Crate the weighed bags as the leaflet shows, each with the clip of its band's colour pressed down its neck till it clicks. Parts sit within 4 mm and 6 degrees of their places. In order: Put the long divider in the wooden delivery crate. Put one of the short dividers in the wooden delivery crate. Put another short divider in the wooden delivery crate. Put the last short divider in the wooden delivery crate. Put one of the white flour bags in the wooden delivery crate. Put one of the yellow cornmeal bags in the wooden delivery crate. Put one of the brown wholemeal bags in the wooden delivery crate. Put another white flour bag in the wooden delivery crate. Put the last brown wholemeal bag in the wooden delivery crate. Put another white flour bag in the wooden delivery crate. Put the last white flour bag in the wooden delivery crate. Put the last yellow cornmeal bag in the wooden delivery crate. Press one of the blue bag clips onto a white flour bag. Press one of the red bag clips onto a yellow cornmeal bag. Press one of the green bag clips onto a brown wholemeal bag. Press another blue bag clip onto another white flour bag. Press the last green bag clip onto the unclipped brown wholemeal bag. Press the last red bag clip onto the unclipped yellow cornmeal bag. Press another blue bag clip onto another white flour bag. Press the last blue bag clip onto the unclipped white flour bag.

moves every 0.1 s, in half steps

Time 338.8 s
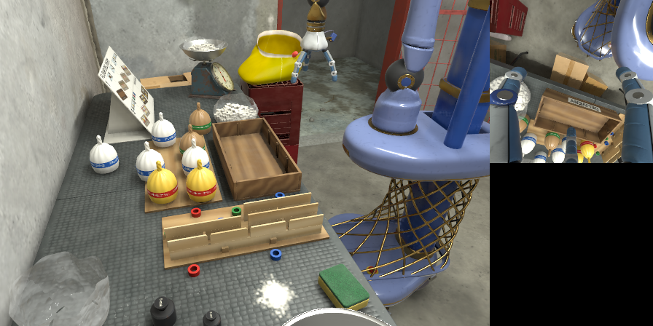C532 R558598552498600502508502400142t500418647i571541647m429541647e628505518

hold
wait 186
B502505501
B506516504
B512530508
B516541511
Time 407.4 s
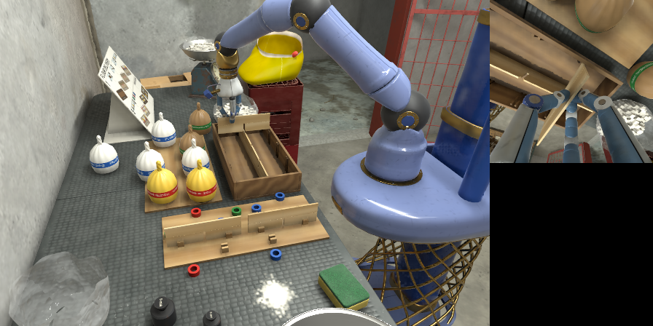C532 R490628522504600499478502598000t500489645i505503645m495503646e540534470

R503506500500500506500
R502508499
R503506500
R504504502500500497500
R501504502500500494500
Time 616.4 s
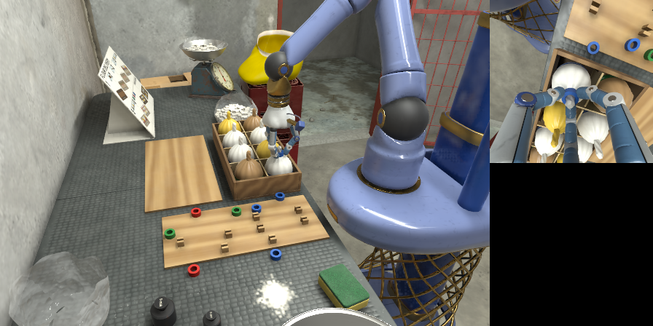C532 R528630472506600500400506495020t500480646i516508645m485508645e587519486

R503488497
hold
hold
hold
hold
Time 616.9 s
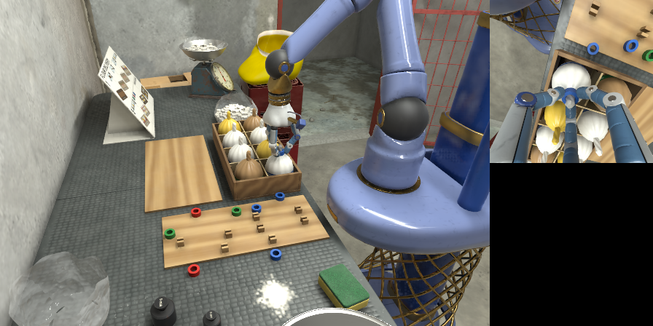C532 R528629472506600500400506495020t500480646i516508646m485508646e588518486

hold
Rt500513494i490491494
hold
hold
hold
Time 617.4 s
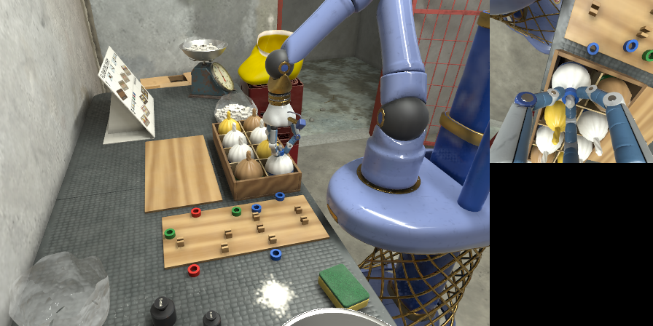C532 R528629472506600500400506495020t500480646i516508646m485508646e588518486

R499500498
R499504498
R499508498
R500506500
hold
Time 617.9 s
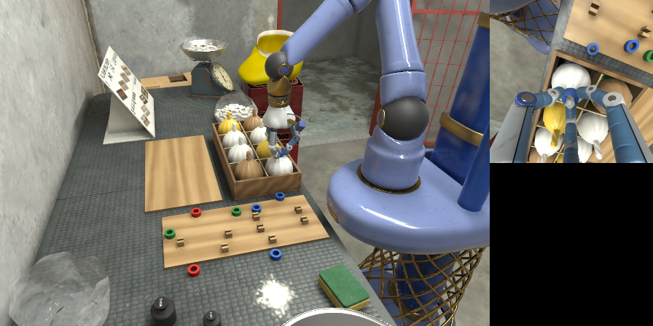C532 R528630472506600500400506495020t500480646i516508646m485508645e587519486

hold
hold
hold
hold
hold
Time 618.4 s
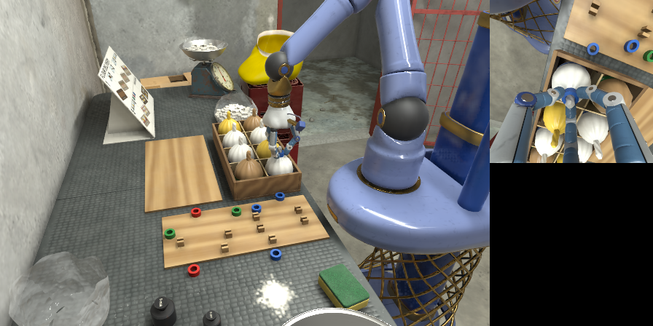C532 R528630472506600500400506495020t500480646i516508646m485508645e587519486

hold
hold
Rt500511495i491493495m509492495
Rt500505498i496497498m504497498
Rt500499500i501500500m499500500
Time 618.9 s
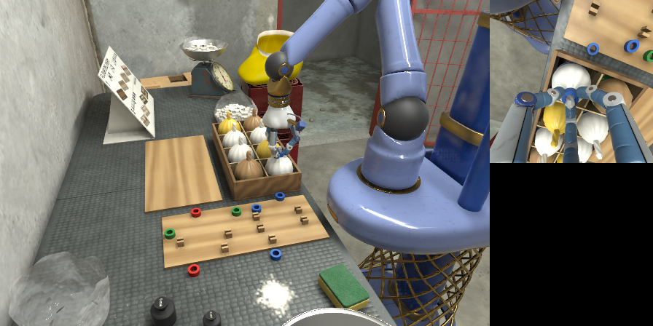C532 R528630472506600500400506495021t500480646i516508646m485508646e587519486

Rt500499500i501501500m499501500
Rt500498500i501501500m498501500
Rt500498500i502501500m498501500
Rt500496500i504502500m495502500
Rt500492500i508505500m492505500
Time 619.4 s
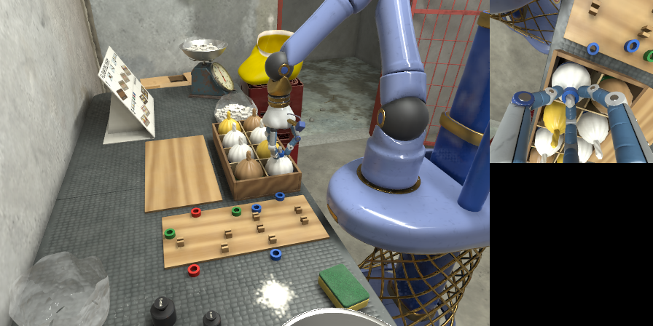C532 R528630472506600500400506495028t500476646i519510646m482509646e587519486

Rt500494500m492505501
Ri505504501
hold
Rm499501500
hold
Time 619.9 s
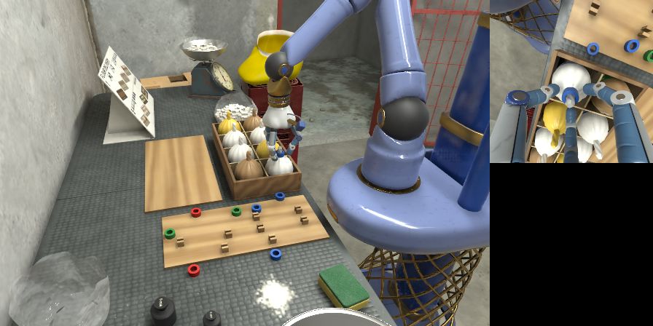C532 R528630472506600500400506495043t500470646i526515647m474514647e587519486

R500496500
R498492501
R497476500e516498497
R497458500e525494492
R497448500
